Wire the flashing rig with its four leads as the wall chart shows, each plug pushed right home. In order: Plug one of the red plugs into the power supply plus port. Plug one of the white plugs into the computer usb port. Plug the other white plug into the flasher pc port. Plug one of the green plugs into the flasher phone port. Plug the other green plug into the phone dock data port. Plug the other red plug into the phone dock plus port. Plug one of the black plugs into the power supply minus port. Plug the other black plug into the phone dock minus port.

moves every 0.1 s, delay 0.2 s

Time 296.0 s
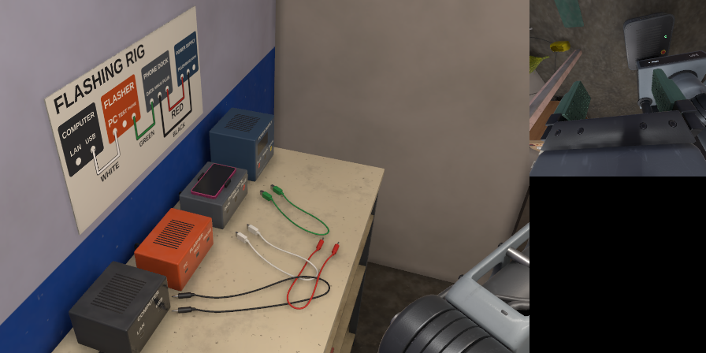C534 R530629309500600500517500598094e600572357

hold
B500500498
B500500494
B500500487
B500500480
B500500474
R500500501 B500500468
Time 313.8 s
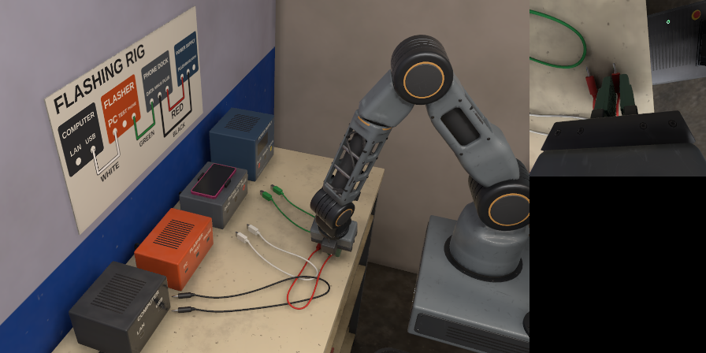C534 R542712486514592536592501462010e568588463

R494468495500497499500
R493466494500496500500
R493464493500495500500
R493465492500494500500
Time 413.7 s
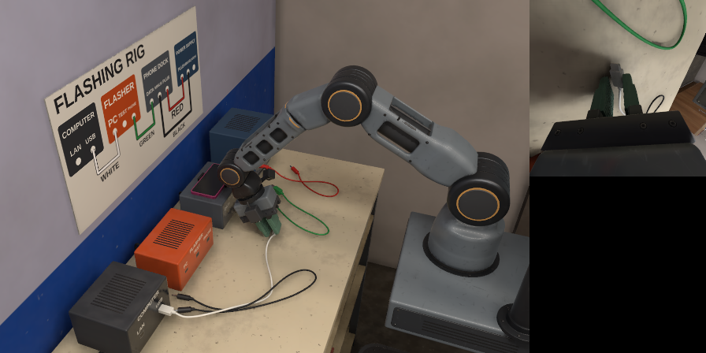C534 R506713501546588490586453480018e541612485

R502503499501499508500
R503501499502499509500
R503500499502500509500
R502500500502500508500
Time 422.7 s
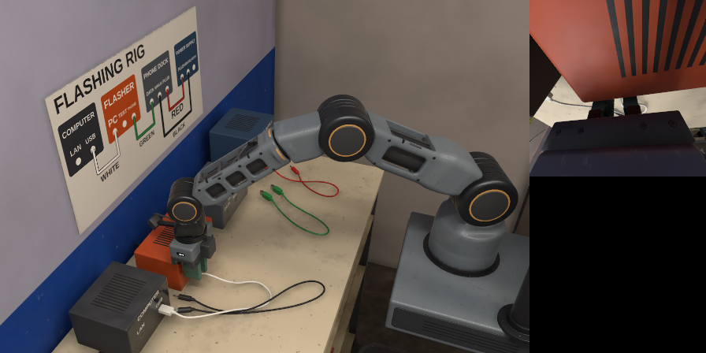C534 R462706458502600500536499593016e535615459

hold
R501499500
hold
hold
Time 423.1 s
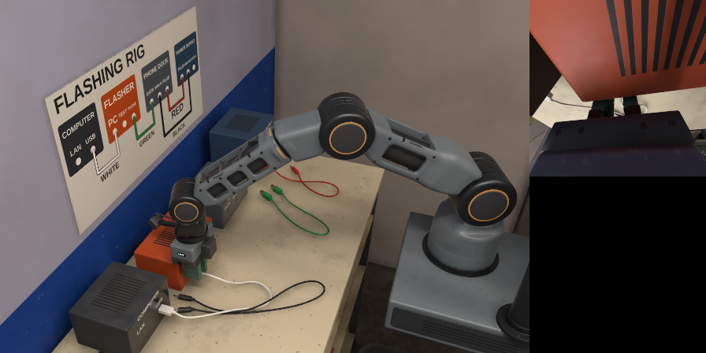C534 R462706458501600500536499593016e535614459

R501498501500500500515
R501498500500500500508
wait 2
R501499500
hold
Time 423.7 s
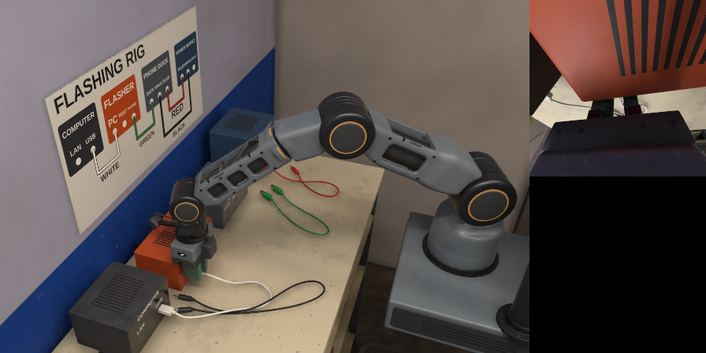C534 R462706458501600500535500594024e535614459

hold
hold
R501493500
R503487499
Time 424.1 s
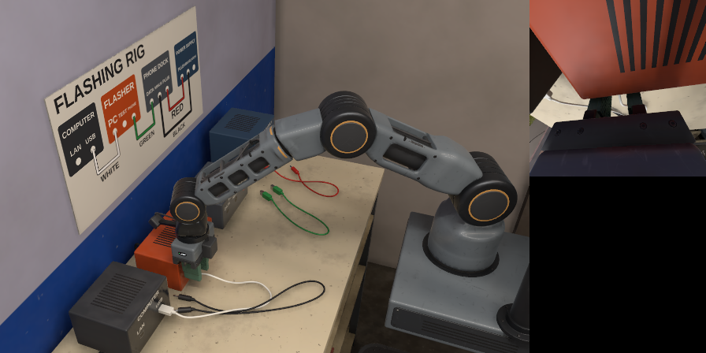C534 R462706458501600500535499594024e535614459

R508483501
R514484506499501501500
R523487520497504502500
R530491533495506503500
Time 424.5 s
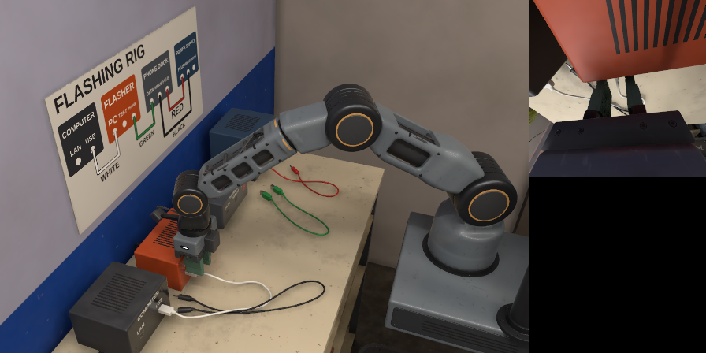C534 R465700459500600500536500593024e539608460

R530495539494507504500
R527497540494507504500
R524499539494507504500
R522500539493507504500
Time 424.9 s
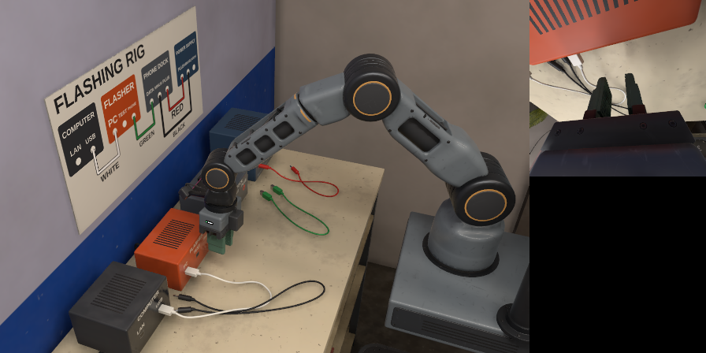C534 R478697474494599492544510589024e548597468

R520501540493508504500
R518501541493508504500
R518501542494508504500
R517500543494508505500
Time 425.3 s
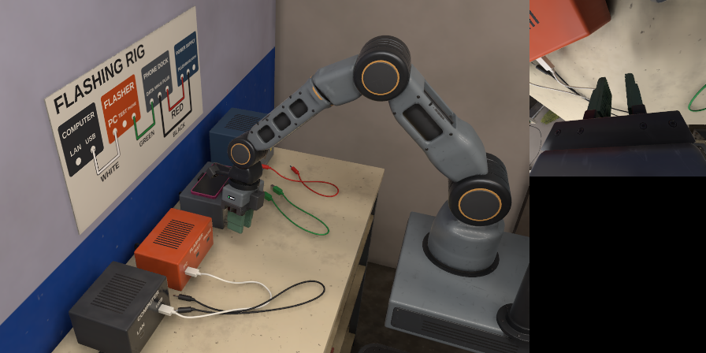C534 R486697490486598483553522582024e554593478

R517501542494508505500
R516501542494507504500
R516502542494507504500
R515502543494506504500
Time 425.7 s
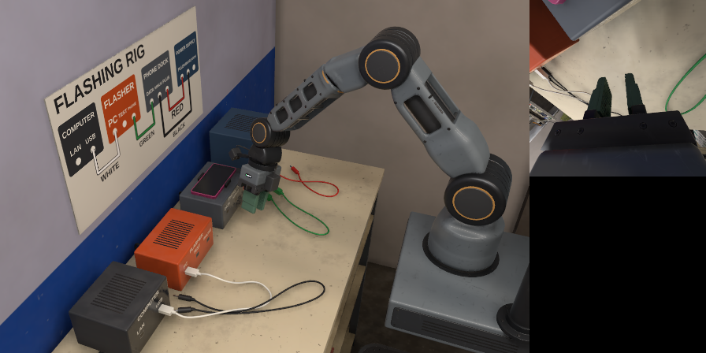C534 R494698508477594476560533573024e559593488

R516504545495506503500
R517506547495506503500
R517510545496505503500
R515514539497504502500
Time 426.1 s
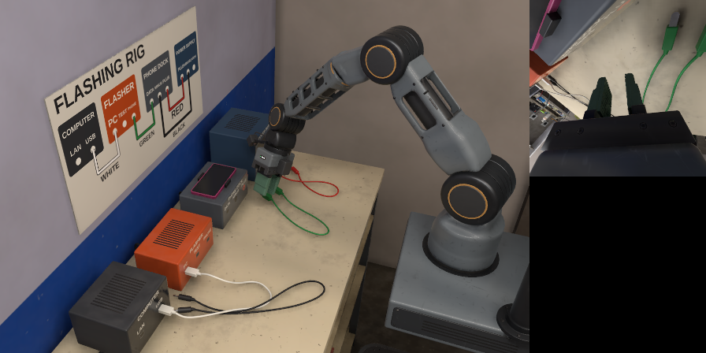C534 R502700530469590470564543563024e562597500

R509519525498503501500
R503522510
R500520502
R500514500
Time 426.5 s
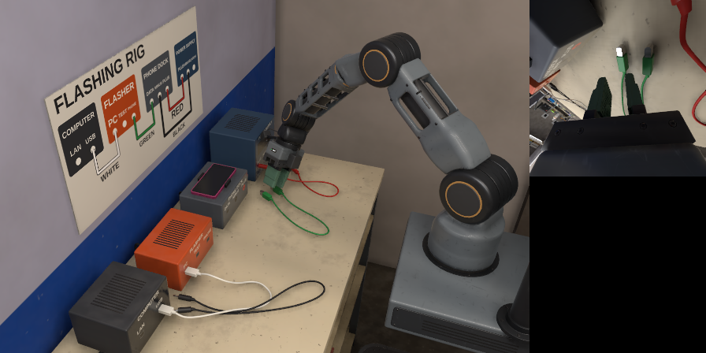C534 R505707539466589469566546560024e563604508

R501507500
hold
hold
hold
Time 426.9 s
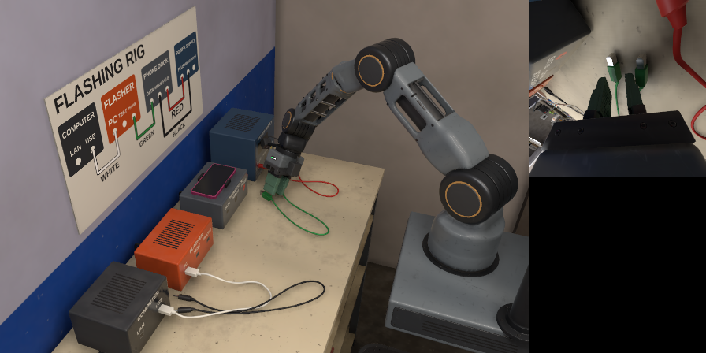C534 R505711539466589469566545560024e562606509

R498501499500501500493
R497502498500502501500
R497502498
R499502499
R500503500
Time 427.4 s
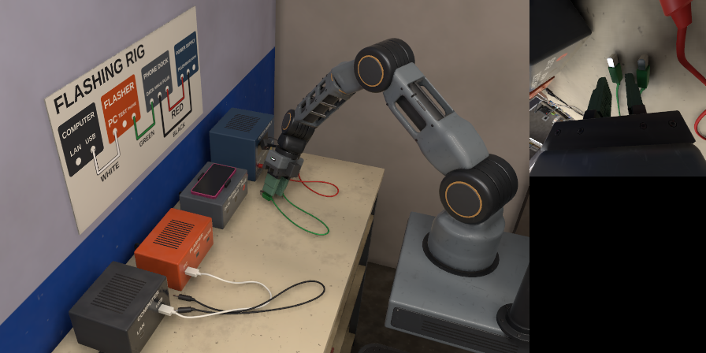C534 R505711538465589470567546559020e562606509

R500504501
R500503501
R500502500
R500502500
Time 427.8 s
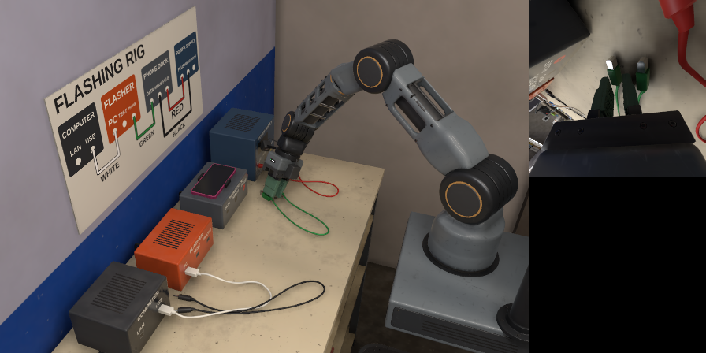C534 R504712538465589470567546559017e561607510

R500502500
R500502500
R500502500
R500502500
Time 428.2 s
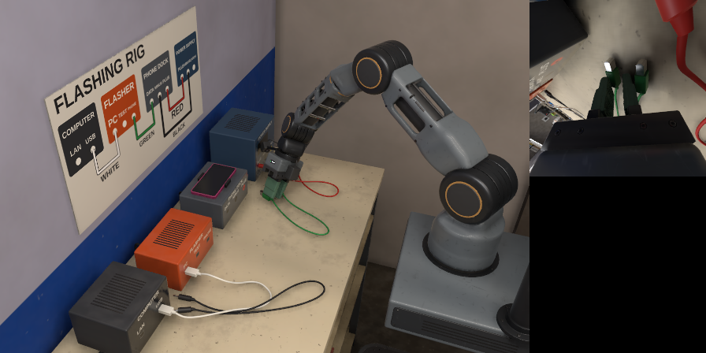C534 R504713538465589470567546559017e561608510

hold
R500502499
R499502499
hold
R499502499
hold
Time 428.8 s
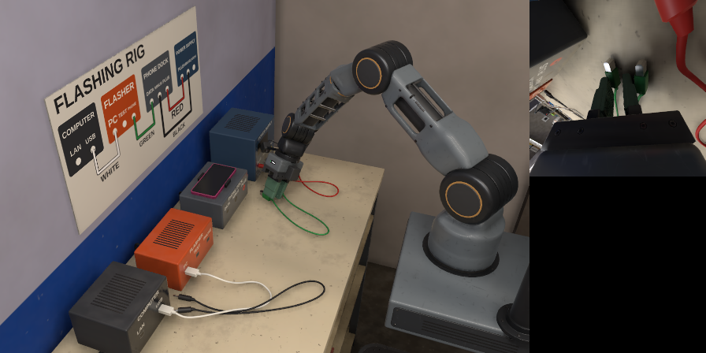C534 R504713538465589470566546559017e561608510

hold
R498502498500500499500
hold
R497503497501500499500
R498503497501500498500
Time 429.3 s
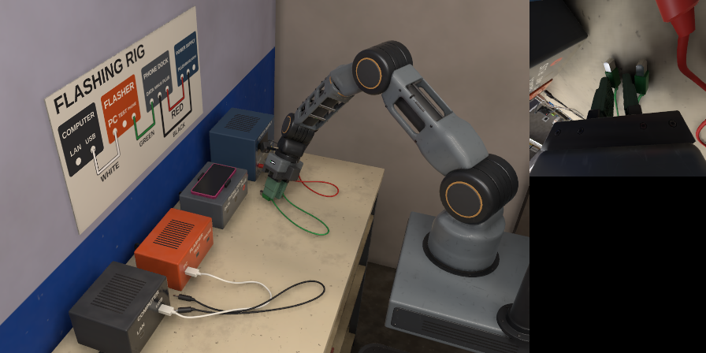C534 R504713538465589470567546559017e561608510

R498503498501500498500
R498503498501500498500
hold
hold
